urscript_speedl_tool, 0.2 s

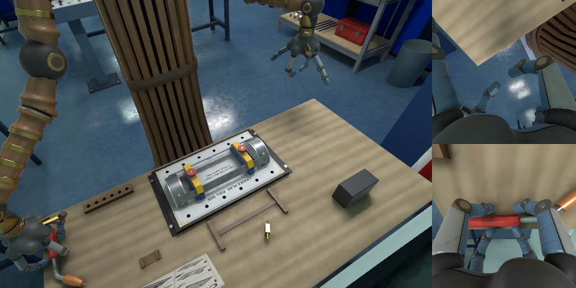R -610 795 257, 0 100 0, -29 0 -96, 63, tips 0 -41 179, 41 -1 178, 0 42 179, -42 0 179. L 334 610 950, 0 100 0, -76 0 -65, 31, tips 0 26 162, 146 0 157, 0 -25 163, -145 0 158. Base. Camera 813, -5 75 66, 100 6 0

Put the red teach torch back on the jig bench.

speedl(in_tool([0.003, 0.005, -0.042, 0.00, 0.00, 0.00]), a=5) # right
rq_move(174) # right
set_thumb([0.000, 0.000, 0.000]) # right
set_index([-0.003, 0.005, -0.001]) # right
set_middle([0.000, 0.000, 0.000]) # right
set_ring([0.000, 0.000, 0.000]) # right
speedl(in_tool([0.000, 0.000, 0.000, 0.00, 0.00, 0.00]), a=5) # left
rq_move(214) # left
set_thumb([0.000, 0.000, 0.000]) # left
set_index([0.000, 0.000, 0.000]) # left
set_middle([0.000, 0.000, 0.000]) # left
set_ring([0.000, 0.000, 0.000]) # left
set_base([0.000, 0.000, 0.00])
